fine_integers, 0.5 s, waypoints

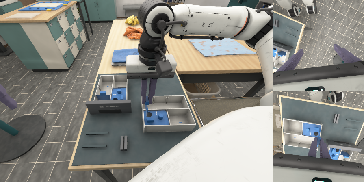R 348 -226 140, 0 0 -100, 51 86 0, 11. L 471 191 229, 0 0 -100, 0 100 0, 128. Base. Head -33 46. Camera 137 -44 470, 58 -38 -72, -55 -84 0
34833,-22620,13963,8340,30266,23,1089,47102,19093,22941,-26,31414,-26,12800,0,0,0,-5776,8029

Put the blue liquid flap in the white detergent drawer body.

36861,-28990,13162,8495,30250,-100,0,47106,19104,22937,-26,31415,-12,12800,0,4,4,-5772,8029
